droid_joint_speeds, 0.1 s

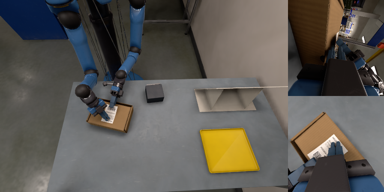R joints 16 16 116 19 -101 -25, 583 -287 98, 56 17 -81, 29 -96 1, 5. L joints -46 9 99 -5 -30 95, 525 -225 98, 72 -67 -21, 15 -14 98, 12. Torso joints 569. Base. Camera 914 -224 894, -39 24 -89, 50 87 2

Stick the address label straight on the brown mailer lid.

[0.00, 0.00, 0.01, 0.00, 0.00, 0.00, 0.92, 0.00, -0.18, 0.29, 0.01, -0.11, -0.01, 0.87, 0.000, 0.000, 0.000, 0.00]
